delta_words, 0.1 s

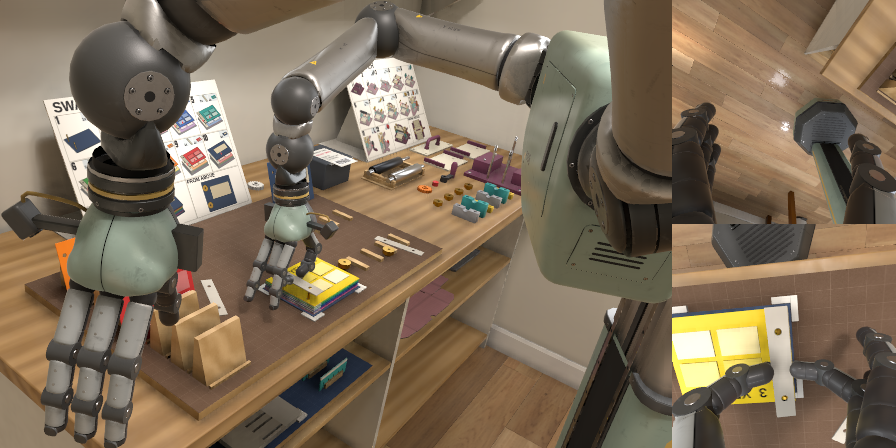R 7 551 910, 15 99 -8, -60 2 -80, 14, tips 0 -18 129, 23 77 145, 0 13 131, -23 89 140. L -122 341 408, 0 100 0, 16 0 99, 126, tips 0 76 145, 23 -74 147, 0 -74 147, -23 -74 147. Base. Camera 610, 6 43 90, 99 -14 0

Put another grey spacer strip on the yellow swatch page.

R down 3 close 14t500506497i500500500m500491494r500500500 L right 0 tipaway 0 B500500500
